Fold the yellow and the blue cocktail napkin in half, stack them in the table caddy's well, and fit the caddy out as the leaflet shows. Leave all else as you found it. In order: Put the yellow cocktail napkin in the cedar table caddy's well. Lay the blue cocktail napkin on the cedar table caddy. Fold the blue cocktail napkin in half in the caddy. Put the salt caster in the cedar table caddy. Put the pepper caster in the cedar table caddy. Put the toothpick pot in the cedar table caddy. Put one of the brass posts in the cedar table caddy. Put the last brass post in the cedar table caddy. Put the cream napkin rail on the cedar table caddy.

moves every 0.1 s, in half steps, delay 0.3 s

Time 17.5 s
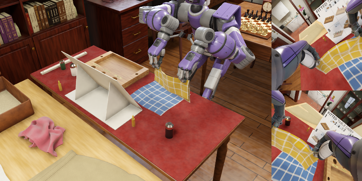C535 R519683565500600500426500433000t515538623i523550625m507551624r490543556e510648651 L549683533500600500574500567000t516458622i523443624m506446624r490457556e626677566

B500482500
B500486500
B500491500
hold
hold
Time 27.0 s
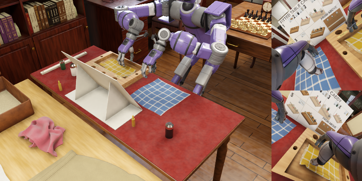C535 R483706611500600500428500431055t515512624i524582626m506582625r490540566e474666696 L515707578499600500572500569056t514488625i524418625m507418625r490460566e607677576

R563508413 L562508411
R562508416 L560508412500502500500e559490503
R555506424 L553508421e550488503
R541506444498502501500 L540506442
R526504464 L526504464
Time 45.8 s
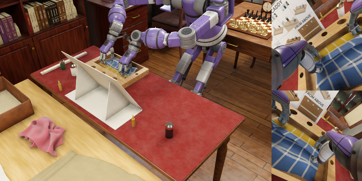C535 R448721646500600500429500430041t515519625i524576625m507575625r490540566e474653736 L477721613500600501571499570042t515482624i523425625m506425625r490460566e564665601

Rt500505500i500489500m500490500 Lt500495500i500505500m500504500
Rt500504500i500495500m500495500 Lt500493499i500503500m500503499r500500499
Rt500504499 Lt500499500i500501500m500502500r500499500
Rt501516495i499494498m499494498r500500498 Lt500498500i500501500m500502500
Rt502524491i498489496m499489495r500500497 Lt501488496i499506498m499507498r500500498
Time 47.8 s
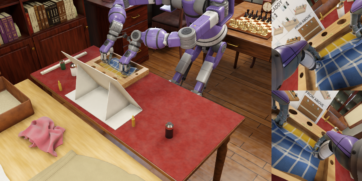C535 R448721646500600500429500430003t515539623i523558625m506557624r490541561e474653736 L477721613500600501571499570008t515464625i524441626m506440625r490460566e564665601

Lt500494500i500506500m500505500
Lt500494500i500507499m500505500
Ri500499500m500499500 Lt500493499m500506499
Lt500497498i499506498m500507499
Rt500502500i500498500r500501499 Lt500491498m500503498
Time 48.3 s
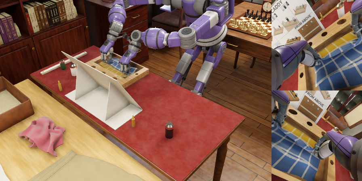C535 R448721646500600500429500430000t516542622i523556624m506556624r490543556e474653736 L477721613500600501571499570000t515460626i525448626m506446626r490460566e564665601

Lt501485496i498505498m499505497r500500499
Rm500498500 Lt501481495i497506498m499505497r500500497
Rt500503499i500498499
Ri500497499 L500500500r500500497
Rm500498499 Lr500500497
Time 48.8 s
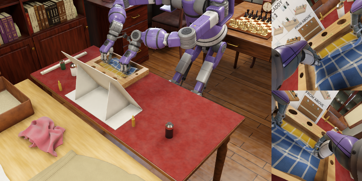C535 R448721646500600500429500430000t516543623i523556625m506555624r490544556e474653736 L477721613500600501571499570000t514461626i525451625m506447626r490460565e564665601

hold
Lr500500497
Lr500499497
hold
Lr500499498
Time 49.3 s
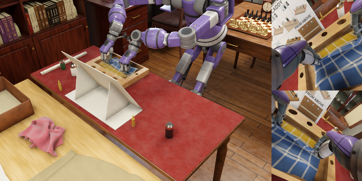C535 R448721646500600500429500430000t516542623i524555624m506555624r490544555e474653736 L477721613500600501571499570000t514460626i524450626m506447626r490460560e564665601

Lr500499498
hold
R500498500 L500498500r500499499
R500492500 L501492502r500499499
R504484502 L506482506
R508476507 L509474511
R513470511 L511470515
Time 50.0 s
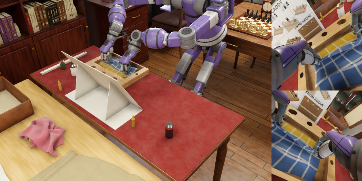C535 R448721646500600500429500430000t516542623i524555624m506555624r490544555e474653736 L477721613500600501571499570000t514460626i524450626m506447626r490458556e564664600

R515468510 L512470516
R514470508 L513470515
R511476507 L511474512
R507482505 L507482508
R504490502 L503492505
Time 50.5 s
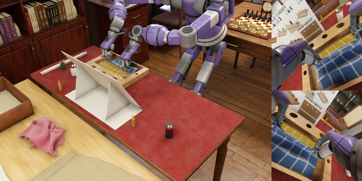C535 R451714648500600500429500430000t516542623i523555624m506555624r490544555e474651740 L480714616500600500571499570000t514460626i524450626m506447626r490457556e565661599

hold
hold
R502492503 L505492504
R507482508 L509482508e500482496
R510472510 L511472512e501480495
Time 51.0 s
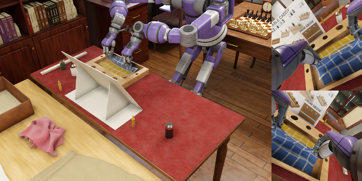C535 R452711649500600500429500430000t516542623i523555624m506555624r490544555e474650741 L481711618500600501571499570000t514460626i524450626m506447626r490457556e565661598

R513468511 L512468514e503480494
R513466515 L516468516e501488497
R517470518 L519470517e502488496
R519476521 L521474520e502488496
R522482522 L525482523
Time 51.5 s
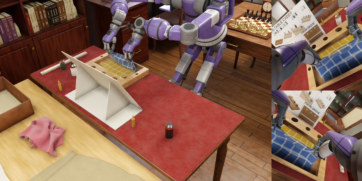C535 R455704652500600500429500430000t516542623i523555624m506555624r490544555e475648745 L484704621500600501571499570000t514460626i524450626m506447626r490457556e566657597

R523488524 L526488524
R523494524 L523494524
R521500520 L521500520
R516502516 L517504518
R509502508
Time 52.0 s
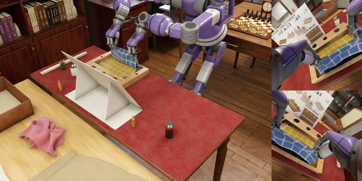C535 R460700658500600500429500430000t516542623i523555624m506555624r490544555e478646751 L490700627500600500571500570000t514460626i524450626m506447626r490457556e567655596

L502500503
L500500500
hold
hold
hold
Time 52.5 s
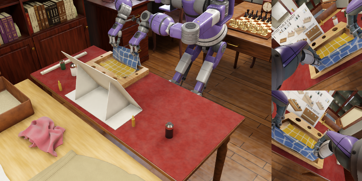C535 R463700660500600500429500430000t516542623i523555624m506555624r490544555e478646753 L492700629500600501571499570000t514460626i524450626m506447626r490457556e567656596

hold
R495504496 L494504494
R491508492 L490508490
R491518492 L491516489
R491524492 L492522491
R491526492 L492528491
R490526490 L490528490
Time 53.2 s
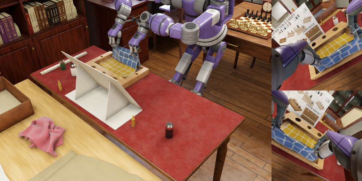C535 R461701659500600500429500430000t516542623i523555624m506555624r490544555e478647752 L491701628500600501571499570000t514460626i524450626m506447626r490457556e567657596

R485526486 L484526484e500504500
R479524480e491500477 L480522477
R478522478 L477520476
R477520476 L478522478
R478524478 L479524480
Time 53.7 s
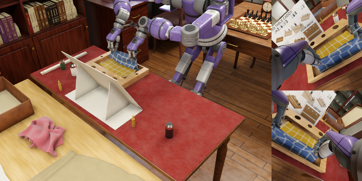C535 R458708656500600500429500430000t516542623i523555624m506555624r490544555e476649748 L488708625501600501571499570000t514460626i524450626m506447626r490457556e567659597

R476524479 L479524480
R479524480 L479524480
R480524482 L481524479
R481522483 L483522482
R484522484 L485522486
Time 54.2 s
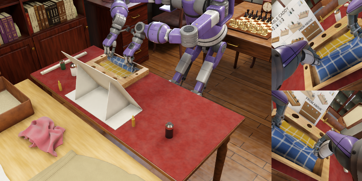C535 R452714650500600500429501430000t516542623i523555624m506555624r490544555e474650741 L482714619501600501571499570000t514460626i524450626m506447626r490457556e566662598

R487520485 L488520486498498501500
R489516488 L489516488
R494508494 L493508492
hold
L500500500
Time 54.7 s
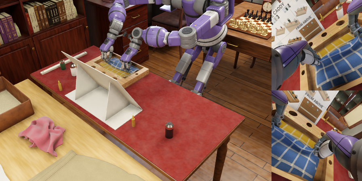C535 R448720646500600500429500430000t516542623i523555624m506555624r490544555e473653736 L478720615501600500571500571000t514460626i524450626m506447626r490457556e564664600

R500500500
Lt502484495
Rt500499500i500501500m500502500r500499502 Lt502491497i499502499m500502498r500501502
Rt499490501i500507501m500508501r500499505 Lt501504499i501489502m500493499r500501505
Rt499485502i500511501m500512501r500497508 Lt501513498i501485500m500487499r500502509
Rt499486501i500510501r500499506 Lt501515498i500483500m500486499r500502508
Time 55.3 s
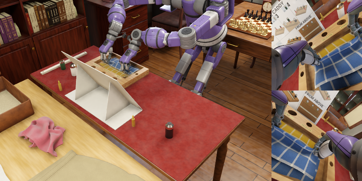C535 R447720645500600500429500430000t516542623i523555624m506555624r490543556e473653735 L478720614500600500571500571000t514460626i524449626m506447626r490457556e564665601

Rr500499505 Lt500512499i499490499m500491500r500501505
Rr500499503 Lt500505500i499496499m500497500
Lr500500501
hold
hold
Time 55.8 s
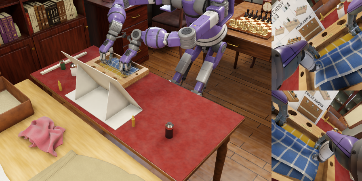C535 R447720645500600500429500430025t515527624i524567625m507567625r490540565e473653735 L478720614500600500571500571027t515474624i524432626m506432625r490460566e564665601

hold
R499500498 L497500499
R495500496 L495500496
R494500494 L494500494
R493500492 L494500494
R493498492 L494498494
R494498494 L493498492
R493494495 L493494492
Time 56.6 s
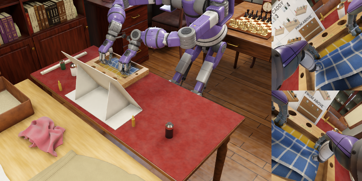C535 R446720644500600500429500430025t515526624i524567625m507567625r490540566e473653734 L476720613500600500571500571027t515474624i524432625m506432625r490460566e564665601

R493492495 L494492494
R493488492 L493488495
R494486494 L494488494
R494486494 L494486494
R495488496 L495488496
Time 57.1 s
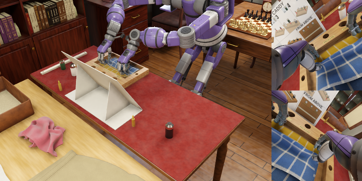C535 R445719643500600500429500430025t515526624i524567626m507567625r490540566e473653733 L475719611500600500571500571027t515474624i524432625m506432625r490460566e563664602

R498494497
hold
L500500500
hold
R500498500t500502500i500497500m500497500 L500498500t500497500i500502500m500502500
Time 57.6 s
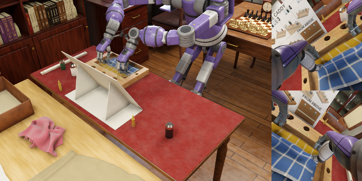C535 R444716641500600500429500430025t515526624i524567626m507567625r490540566e473652732 L474716610500600500571500571027t515474624i524432625m506432625r490460566e563662602

R502492503t500505500i500495500m500495500 L502492503t500495500i500505500m500505500e502490496
R507484508i500495500m500495500 L507484508t500495500e503486494
R515482514t500504500i500496500m500496500 L513482515t500496500i500505500m500505500e507490492
R523484519i500498499m500498499 L521484520t500496499i500502500m500502500e508494491
R528492525t501510497i499494498m499494498r500501498 L528492528t501486496i499506498m500506498r500500497e512498489
R531502530t501500500i500499500m500499500r500500501 L531502530t500498499i500501499m500501499r501500500e512502489
R527516526t501506498i500497499m500497499r500500499 L527516526t500493498i499504499m500504498r500500498
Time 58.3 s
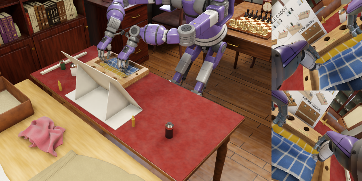C535 R447713644500600500429500430014t515532624i524561625m506561625r490540566e473650735 L476713613500600500571500571014t515468624i524438625m506439625r490460566e564660600

R518524519t499496502i501503501m500503501r500500501 L517524518t499505502i500498501m500499501r500500501
R506528506 L506530506t500497499i500501500m500502500r500500499
R495528496 L495528496t499506502i501498501m500497502r500500502
R488520486t500499500 L488520486
R483512482 L483512482
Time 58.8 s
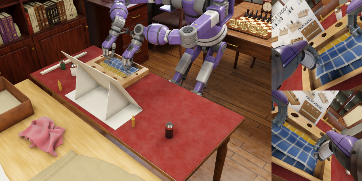C535 R452717650500600500429500430011t515534624i524560625m506560625r490540565e474652741 L482717619500600500571500571006t515462623i523441625m506441624r490460565e566663599

R482506481 L481506483m500499500
R483506482 L481506483
R483506482 L483506482
R483504482e496494477 L484504484
R489490488e497490488 L490492490
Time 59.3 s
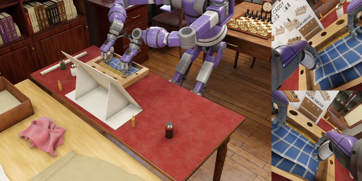C535 R448720645500600500429500430013t515533624i524561625m506561625r490540566e474653736 L478720615500600500571500571012t514467624i524440625m506439625r490460566e564664601

R493476495 L494476494
R497462499 L499462498
R500456500 L500456500e500472493
R501460502 L500460500
R500470500 L500468500
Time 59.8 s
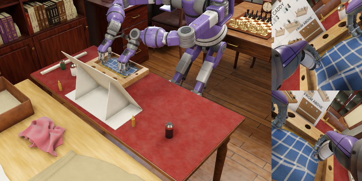C535 R445716643500600500429500430013t515533624i524561625m506561625r490540566e473651733 L475716612500600500571500571012t514467624i524440625m506439625r490460566e563662601

R500484500 L500484500
hold
L500500500
hold
Rt500497500i500503500m500503500 Lt501503500i500497500m500498500
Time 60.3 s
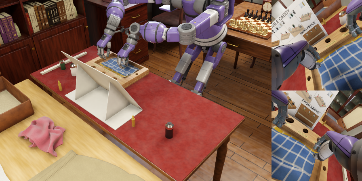C535 R445710643500600500429500430013t515533624i524561625m506561625r490540566e473649734 L475710612500600500571500571012t514467624i524440625m506439625r490460566e563658600

R501504502t500491500i500509500m500509500 L501504502t501508500i500491500m500492500
R504508502t500486500i500514500m500514500 L504508502t500514500i500486500m500487500
R505510504t500484500i500515500m500515500 L505510504t500516500i500484500m500484500
R505508504t500489500 L505510504
R505508504 L506510506
R505510504 L506510506
R505510504 L504510507
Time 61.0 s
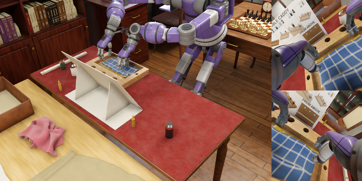C535 R446711644500600500429500430043t515518624i524576625m506576625r490540566e473649735 L476711613500600500571500571043t515482624i524424625m506424625r490460566e563660600

R505510504 L503510505
R505510504 L503510505
R505512504 L505510504
R504514502 L505512504
R504516502 L504516502
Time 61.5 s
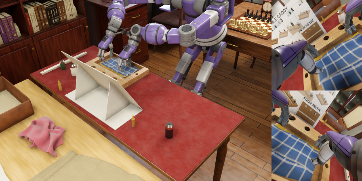C535 R447714645500600500429500430050t515514624i524579625m506579625r490540566e473650736 L477714614500600500571500571050t515486624i524421625m506421625r490460566e564661600

R501518502 L501518502
R500520500 L501520502
R500518500 L501520502
R500516500 L500518500
R500510500 L499510498
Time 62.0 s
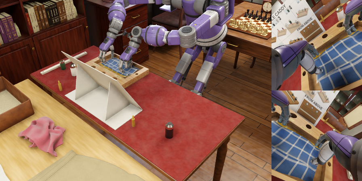C535 R448718645500600500429500430050t515514624i524579625m506579625r490540566e474652736 L478718615500600500571500571050t515486624i524421625m506421625r490460566e564664600

L500504500
hold
hold
R506500506 L505500504
R510500510 L510500510
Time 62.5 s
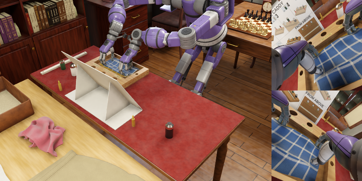C535 R448721645500600500429500430050t515514624i524579625m506579625r490540566e473653735 L478721615500600500571500571050t515486624i524421625m506421625r490460566e564665601

R512500514 L512500514e504498495
R515500514 L513500515e504498495
R515502514 L512500514e504498495
R515500514 L514500513e504498495
R511492512 L512492509
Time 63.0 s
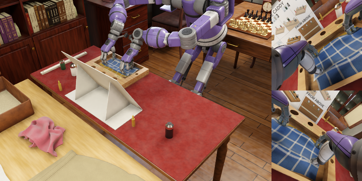C535 R451720648500600500429500430050t515514624i524579625m506579625r490540566e474653738 L480721618500600500571500571050t515486624i524420625m506421625r490460566e565665600

R507480508 L507480508
R502466503 L502466503
R500460500 L500460500
R500460500 L499460498
R500470500 L500470500
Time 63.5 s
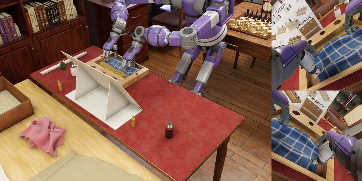C535 R453717650500600500429500430050t515514624i524579625m506579625r490540566e475652742 L483717620500600500571500571050t515486624i524420625m506421625r490460566e566663599

R500482500 L500480500
hold
hold
hold
R500488500 L500490500
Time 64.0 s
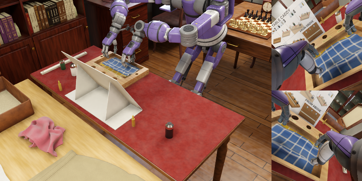C535 R453710650500600500429500430050t515514624i524579625m506579625r490540566e475650742 L483710620500600500571500571050t515486624i524420625m506421625r490460566e566660598

R500472500e500486500 L500474500
R500450500e500476500 L500450500
R500438500 L500438500
R500446500 L500444500e498466497
R500462500 L501462502e499476498
R500482500 L500482500e499486498
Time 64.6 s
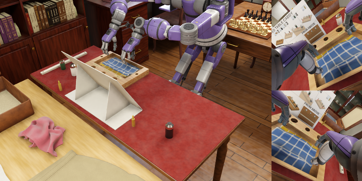C535 R453701650500600500429500430050t515514624i524579625m506579625r490540566e475646743 L483702620500600500571500571050t515486624i524420625m506421625r490460566e565656598

hold
R500500500 L500500500
hold
hold
hold
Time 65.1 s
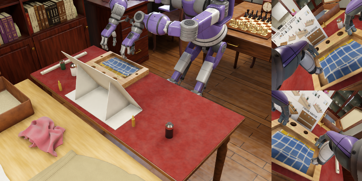C535 R453696650500600500429500430050t515514624i524579625m506579625r490540566e475644743 L483696620500600500571500571050t515486624i524420625m506421625r490460566e565652597

B503499500
B511494500
B524488500
B537481500
B547476500
B554473500
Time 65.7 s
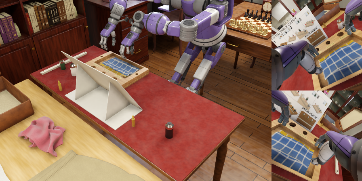C535 R449696649500600500429500430050t515514624i524579625m506579625r490540566e470644742 L479696619500600500571500571050t515486624i524420625m506421625r490460566e560652596

B557471500
B557471500
B553473500
B547476500
B539480500
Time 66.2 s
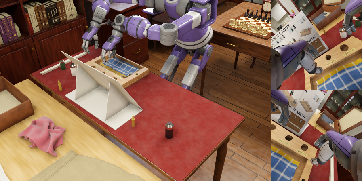C535 R419696639500600500429500430050t515514624i524579625m506579625r490540566e441644732 L449697609500600500571500571050t515486624i524420625m506421625r490460566e531652586

B528486500
B515492500
hold
hold
hold
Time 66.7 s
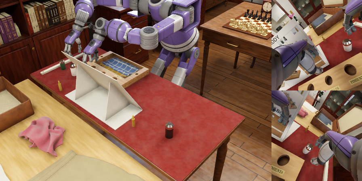C535 R399697633501600500429501430050t515514624i524579625m506579625r490540566e422644726 L429697602501600500571499571050t515486624i524420625m506421625r490460566e512652580

hold
hold
hold
hold
R497504490t500498500i500502500m500502500 L509500492
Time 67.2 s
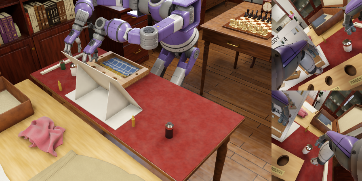C535 R400696633500600500429500430050t515514624i524579625m506579625r490540566e422644726 L430696603500600500571500571050t515486624i524420625m506421625r490460566e512652580

R492510479 L518498480500502500500
R488516463 L536496463
R483520454 L552494447500504500500
R485518458 L564496435500506500500e576496447
R489514469 L572494426500506500500e589496446
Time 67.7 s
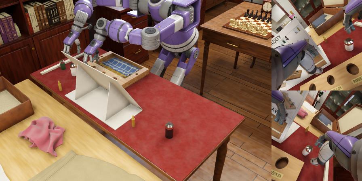C535 R398698629500600500429500430053t515513624i524581625m506581625r490540566e421645722 L434696599500600500571500570050t515486624i524420625m506421625r490460566e516652576

L574492425500506500500e590494452
L573492427502506499500e594496459
R500500500 L575494426502506499500e597496467
L572492426500504500500
L574494425499504498500
